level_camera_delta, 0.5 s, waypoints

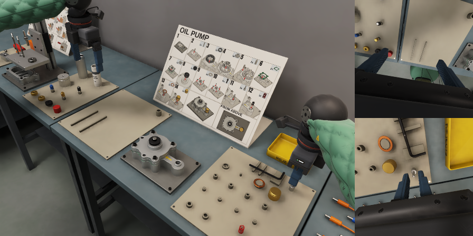R 327 553 472, 0 100 0, 64 0 77, 20. L -281 406 818, -1 100 0, 77 0 -64, 110. Base. Camera 1388, 2 61 79, 100 -3 0

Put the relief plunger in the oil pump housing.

R500505500 L500500500500500500500 B500500500
